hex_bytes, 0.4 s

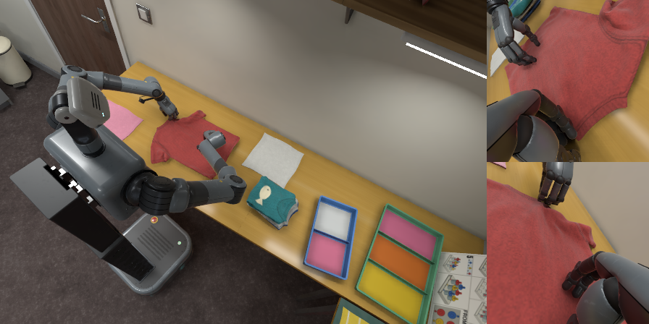R -47 1277 837, 0 100 0, -27 0 96, 50, tips 17 14 123, 27 80 125, 6 80 125, -16 80 121. L -289 1273 1013, -10 97 22, -83 -21 52, 14, tips 17 -31 123, 25 -62 125, 6 -62 124, -14 -62 121. Base. Camera 2115, 10 86 50, 99 -11 0

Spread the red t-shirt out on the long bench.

8008008008008008007B07FF7FF80D8008008008008008008008008007E582D8147FC8097E1D94800800800800800800800800800800800800800800800
